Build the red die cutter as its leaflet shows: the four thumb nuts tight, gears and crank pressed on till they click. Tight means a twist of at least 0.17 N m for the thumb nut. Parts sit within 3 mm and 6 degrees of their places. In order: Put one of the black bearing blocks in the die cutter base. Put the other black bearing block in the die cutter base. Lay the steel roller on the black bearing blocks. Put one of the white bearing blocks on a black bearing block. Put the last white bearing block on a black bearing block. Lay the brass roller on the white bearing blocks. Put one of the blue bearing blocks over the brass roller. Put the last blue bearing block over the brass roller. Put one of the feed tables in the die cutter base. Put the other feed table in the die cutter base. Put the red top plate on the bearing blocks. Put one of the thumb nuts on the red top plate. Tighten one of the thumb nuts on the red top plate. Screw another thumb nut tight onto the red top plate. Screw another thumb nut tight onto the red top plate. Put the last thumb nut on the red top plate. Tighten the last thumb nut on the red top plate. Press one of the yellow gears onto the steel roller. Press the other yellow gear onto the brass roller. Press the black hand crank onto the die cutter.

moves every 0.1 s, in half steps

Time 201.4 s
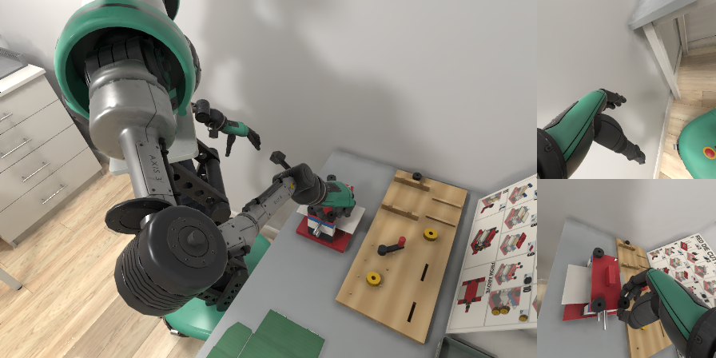C546 R523666380502600500588499547022t514527624i524564625m505564625r490543556l478542551e466578301 L456707491500600500403500476096t515512623i521394624m504394625r487393622l472396602e364611477

Rt500498500
Rt501500500i500503500m500503500r500498503l501498502
R503500485t501501500r500498507l500499503
R508502458500500503500m501501500r500500505l501498505
R517502461r500500502l500499503
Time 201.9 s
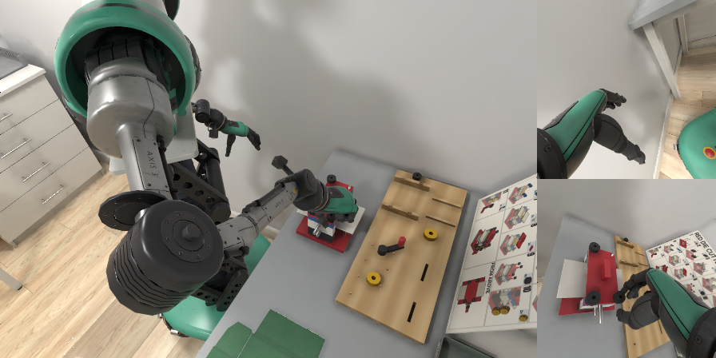C546 R524666375500600500588500547027t515526624i524569625m506567625r490541562l478540555e466575300 L456707491500600500403500476096t515512623i521394624m504394625r487393622l472396602e364611477

R528500490r500500502
R516498530l500500502
R484498566r500500502e512548518
R460500559r500500502
R454498526t506504500l501500502
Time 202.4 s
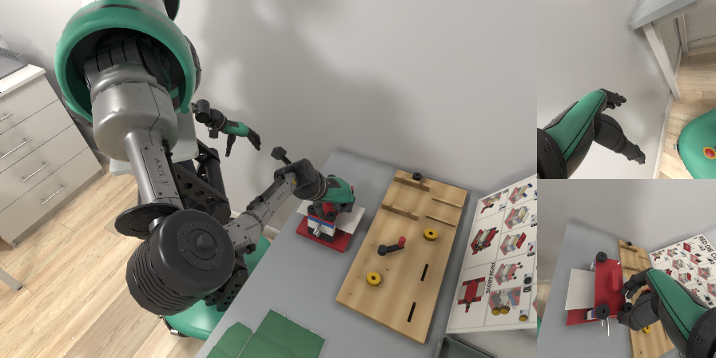C546 R521666384500600500588500547028t513524624i524568625m507567625r490541564l478540558e467581302 L456707491500600500403500476096t515512623i521394624m504394625r487393622l472396602e364611476

R479500476
R518500435r500499501
R542502437
R546502474
R523500525
